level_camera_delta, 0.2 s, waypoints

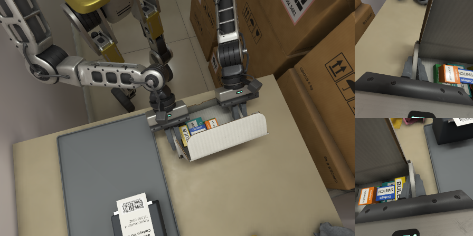R 1 597 88, 26 64 -72, -94 0 -34, 10. L 200 600 158, 27 63 -73, -95 7 -29, 10. Base. Camera 642, 1 96 27, 100 -1 0

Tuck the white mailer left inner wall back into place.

R501501498500496504499 L502511501503501498498 B500500500
